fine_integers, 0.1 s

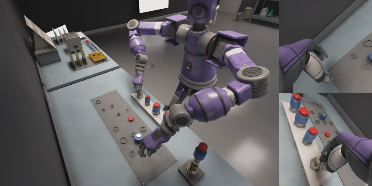R 353 -143 90, 0 0 -100, 77 64 -1, 22, tips 15 27 124, 24 64 126, 7 64 125, -10 42 56. L 590 307 161, 0 1 -100, -98 17 0, 55, tips 14 -12 125, 24 -82 126, 6 -82 125, -10 -40 66. Base. Camera 814 573 789, -41 -64 -65, -83 55 -2
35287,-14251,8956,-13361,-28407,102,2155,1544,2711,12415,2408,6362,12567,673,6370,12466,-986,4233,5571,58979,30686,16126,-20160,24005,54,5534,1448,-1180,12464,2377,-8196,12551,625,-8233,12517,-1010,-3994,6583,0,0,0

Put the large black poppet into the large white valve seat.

35299,-14245,8857,-13576,-28306,70,2327,1541,2611,12418,2400,6520,12570,672,6519,12468,-982,4195,5615,58845,29766,15893,-20053,24098,53,6092,1453,-915,12459,2374,-8471,12545,622,-8509,12515,-1009,-4000,6551,-8,-3,-1
